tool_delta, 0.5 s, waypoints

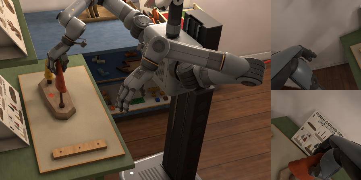R -306 1033 1527, 0 100 -4, -87 -2 -49, 20, tips 17 24 124, 25 61 125, 6 60 125, -13 42 56. L 31 880 1131, 0 100 0, 72 0 69, 96, tips 17 13 122, 29 -106 123, 6 -107 125, -18 -107 121. Camera 1297, 3 59 80, 100 -5 0

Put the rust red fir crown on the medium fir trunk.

R500500511500500500485t501515497i499493498m500493497r500501500 L500500500500500500500
